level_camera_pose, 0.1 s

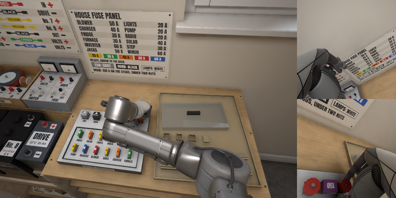R -56 652 438, -1 100 0, 62 1 79, 17, tips 15 28 134, 16 75 135, 7 47 72, -11 45 64. L -247 92 437, 0 100 0, -2 0 -100, 104, tips 9 10 133, 25 -112 135, 7 -113 135, -11 -113 131. Base. Camera 711, -2 76 65, 100 3 0
R486663360499600500562501579017t500500500i500500500m500500500r500500500 L438523359500600500498500400104t500500500i500500500m500500500r500500500 B500500500

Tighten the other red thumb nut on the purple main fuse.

R486663360499600500532501595017m500500501r500499501
